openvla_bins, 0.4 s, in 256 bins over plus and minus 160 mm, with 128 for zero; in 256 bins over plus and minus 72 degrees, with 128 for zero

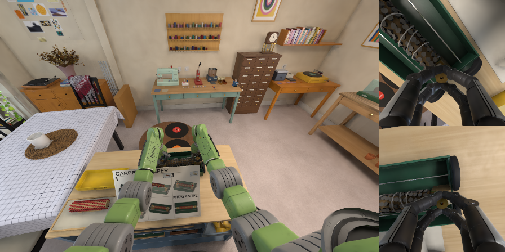R 57 222 871, 0 76 65, 100 1 -1, 0, tips 19 -4 146, 18 6 146, -18 5 146, -18 -5 146. L -186 238 853, 0 76 65, -61 52 -60, 0, tips 19 5 146, 18 -2 145, -18 -4 146, -18 3 145. Base. Camera 1703, 0 -76 -65

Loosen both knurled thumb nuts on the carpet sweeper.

128 127 126 128 69 77 0 128 112 134 128 147 137 128 148 137 128 110 137 129 126 127 128 70 77 0 128 143 134 128 109 137 128 109 137 128 146 136 128 128 128
